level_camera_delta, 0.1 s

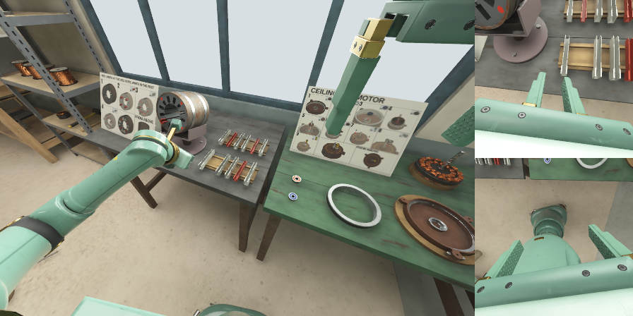R 167 92 141, 0 100 0, 99 0 -16, 110. L -185 401 417, 10 74 66, 86 27 -43, 28. Base. Camera 530, 0 70 71, 100 0 0

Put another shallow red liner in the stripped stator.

R500500500 L552520486501499485500 B500500500
